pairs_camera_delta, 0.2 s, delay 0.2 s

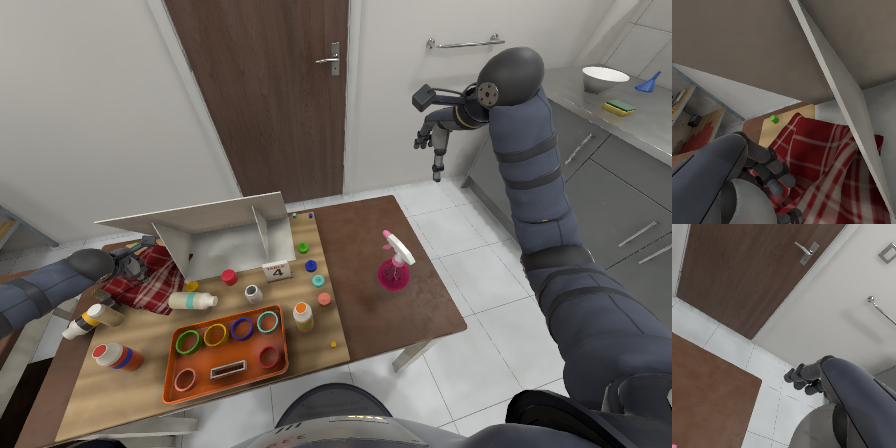R 201 -143 536, 0 64 77, -9 -77 63, 96, tips 15 -12 123, 21 106 124, 4 106 125, -13 107 122, -28 104 102. L -546 141 690, 0 64 77, 67 58 -47, 21, tips 15 -29 124, 21 -65 126, 4 -65 125, -13 -65 122, -28 -66 109. Base. Camera 701, 0 -64 -77

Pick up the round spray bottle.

R: position x=+0 y=+0 z=+0 | L: position x=+4 y=+20 z=+24 rotation rx=-0.1 ry=-3.5 rz=-4.3 grip=+48 thumb thumb_x=+0 thumb_y=+25 thumb_z=+0 index index_x=+0 index_y=-24 index_z=+0 middle middle_x=+0 middle_y=-23 middle_z=+0 ring ring_x=+0 ring_y=-23 ring_z=+0 little little_x=+0 little_y=-25 little_z=-1 | base forward=+0 left=+0 turn_left=+0.0
